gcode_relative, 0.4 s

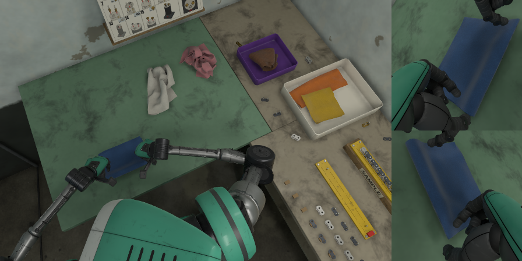R 404 -94 859, -11 -8 -99, 82 56 -14, 17, tips 15 25 124, 15 69 125, 6 44 75, -10 40 66, -21 39 60. L 422 79 870, -12 8 -99, -82 55 14, 16, tips 15 -25 124, 15 -69 126, 6 -43 74, -10 -41 66, -22 -40 59. Base. Camera -13 -105 2042, 35 -17 -92, -44 -90 0

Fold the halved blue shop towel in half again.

T1 G91 G1 X12.0 Y2.3 Z1.5 A0.0 B0.0 C0.0 S16.8
T2 G91 G1 X1.9 Y0.3 Z-5.6
